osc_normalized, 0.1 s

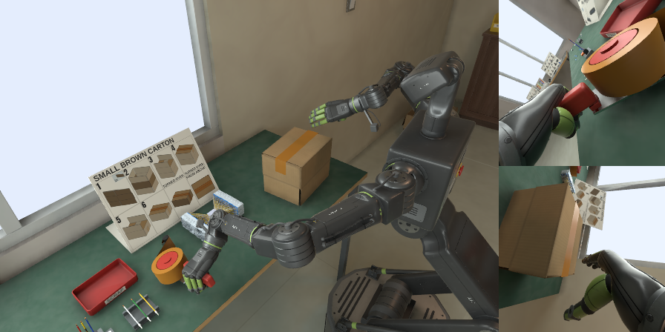R 423 -138 252, 63 -39 -67, 56 83 4, 96, tips 16 -12 123, 21 104 125, 4 106 125, -12 107 122, -28 103 103. L 434 624 29, -24 29 -93, -20 -95 -24, 0, tips 4 -53 108, 20 -32 76, 6 -35 76, -9 -27 73, -19 -29 74. Base. Camera -120 1002 942, 52 -62 -58, -79 -61 -6

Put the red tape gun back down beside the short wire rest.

[0.000, 0.000, 0.000, 0.000, 0.000, 0.000, -1.00, 0.000, 0.000, 0.000, 0.000, 0.000, 0.000, 0.000, 0.000, 0.000, 0.000, 0.000, 0.000, 0.000, 0.000, 0.000, -0.002, 0.002, -0.008, 0.000, 0.000, 0.000, 1.00, 0.000, 0.000, 0.000, 0.000, 0.000, 0.000, 0.000, 0.000, 0.000, 0.000, 0.000, 0.000, 0.000, 0.000, 0.000, 0.000, 0.000, 0.000]
